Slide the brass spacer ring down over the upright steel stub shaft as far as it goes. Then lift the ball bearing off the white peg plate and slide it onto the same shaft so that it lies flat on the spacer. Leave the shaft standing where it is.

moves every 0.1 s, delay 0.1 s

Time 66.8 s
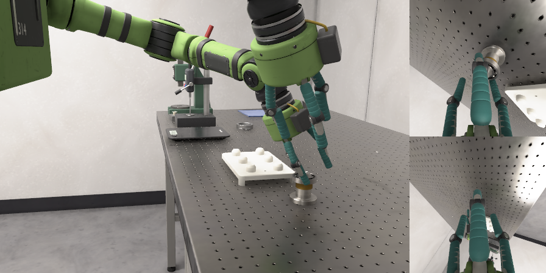C513 R538524377537588529430547447061e492469296 L556558432547588497412547507065e476492477

hold
L500496500
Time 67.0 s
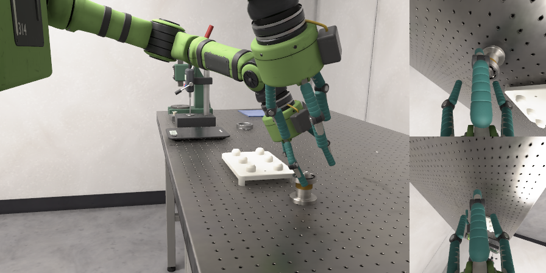C513 R538524377537588529430547447061e492469296 L556558432547588497412547507077e476492477

L500484500
L498470500
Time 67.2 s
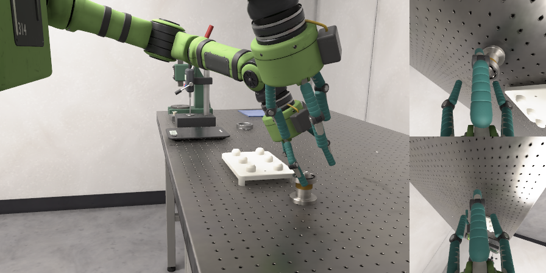C513 R538524377537588529430547447061e492469296 L556558432547588497412547507077e476492477

L490456501
L479450502
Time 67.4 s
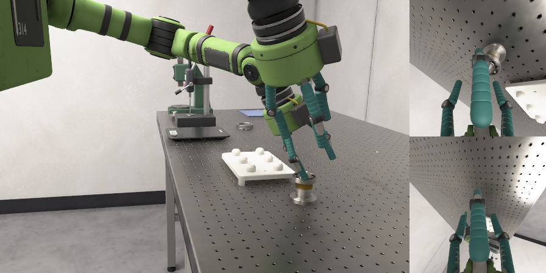C513 R539524377537588529430547447061e492469296 L556553432547588497412547507077e476490477

L464450504
L456454504e484475533
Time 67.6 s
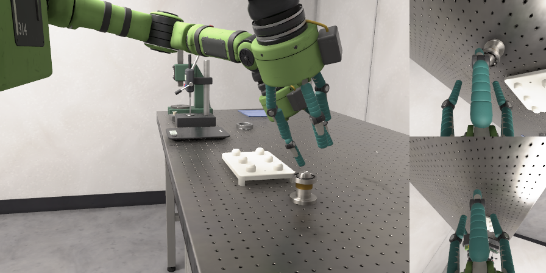C513 R539524377537588529430547447061e492469296 L553546432547588497412547507077e476487480

L456463504
L464472504
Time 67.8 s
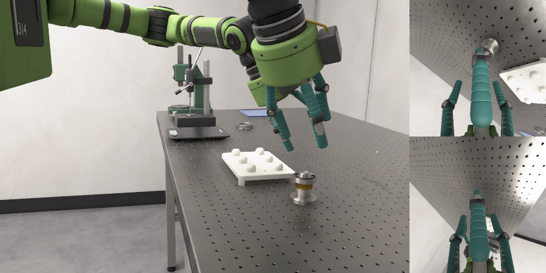C513 R538524377537588529430547447061e492469296 L546539432547588496412548507077e473483485

L477484502
L488492501
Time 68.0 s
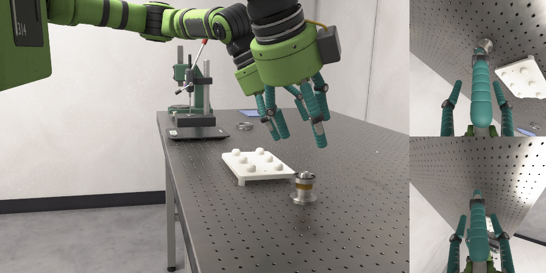C513 R538524377537588529430547447061e492469296 L540534433548588497412548507077e471480489

hold
hold
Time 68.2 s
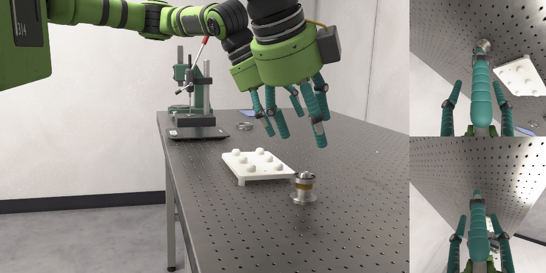C513 R538524377537588529430547447061e492469296 L539533433547588497412547507077e470479491

hold
hold
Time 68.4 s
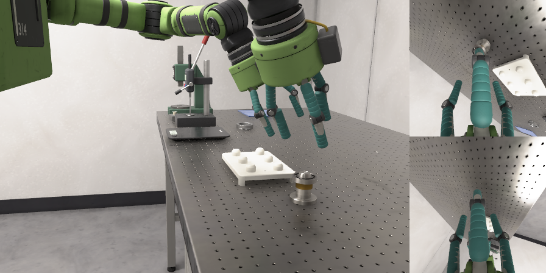C513 R538524377537588529430547447061e492469296 L538533433547588497412547507077e470479491

hold
hold
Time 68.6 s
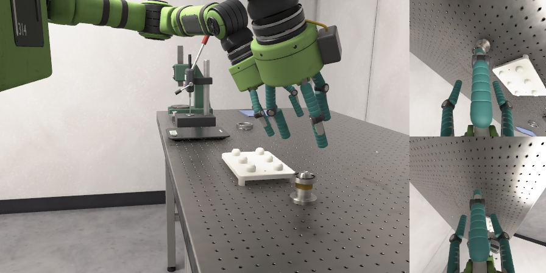C513 R538524377537588529430547447061e492469296 L538533433547588497412547507077e470479491

hold
hold
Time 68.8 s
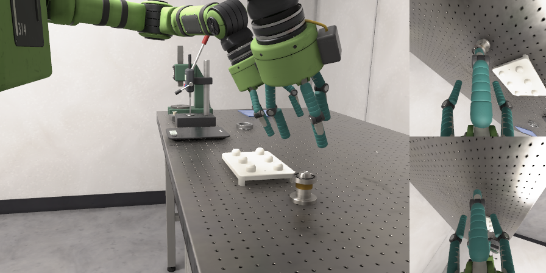C513 R538524377537588529430547447061e492469296 L538533433547588497412547507077e470479491

hold
hold
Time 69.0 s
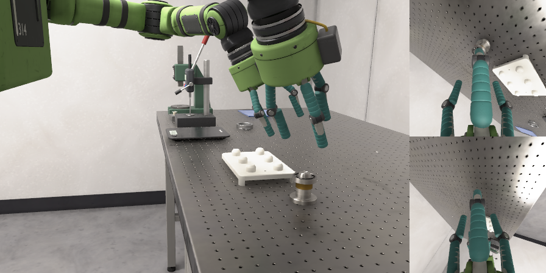C513 R538524377537588529430547447061e492469296 L538533433547588497412547507077e470479491

done
